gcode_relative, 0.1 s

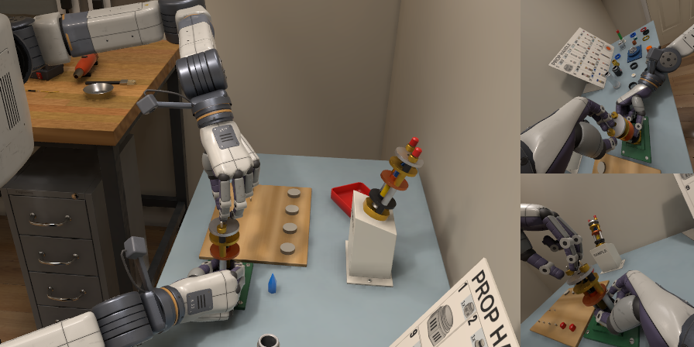R 539 -107 864, 5 93 -36, 99 -1 12, 7, tips 22 31 124, 17 63 125, 6 43 72, -10 40 64, -21 39 58. L 537 -81 968, 2 -1 -100, -55 83 -2, 16, tips 15 -31 125, 24 -62 126, 6 -63 125, -10 -40 64, -22 -39 58. Base. Camera 677 -840 1475, -9 86 -50, 99 11 1

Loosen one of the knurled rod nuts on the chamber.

T1 G91 G1 X0.0 Y0.0 Z0.0 A0.0 B0.0 C0.0 S8.3
T2 G91 G1 X0.0 Y0.0 Z0.0 A0.2 B0.1 C-8.7 S16.2
T2 M100 (little) 0.0 -0.8 0.9
